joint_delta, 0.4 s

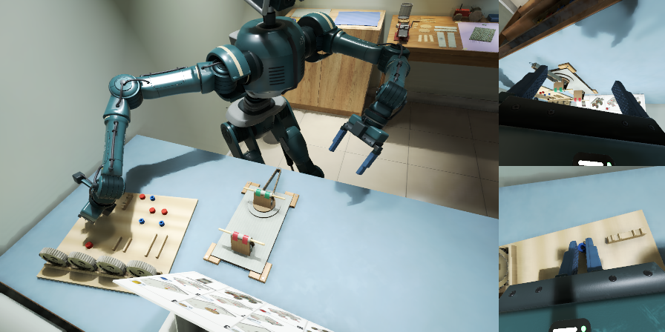R joints 69 110 -100 79 60 -80 -61, 59 -795 36, -54 -45 -71, -64 77 0, 14. L joints 86 11 -82 76 105 -69 -40, 485 -107 127, -10 -56 -82, 98 -18 0, 110. Torso joints 334. Base. Camera 825 -676 712, -61 40 -69, 61 79 -9

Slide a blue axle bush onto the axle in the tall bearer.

R524532591540558432457494
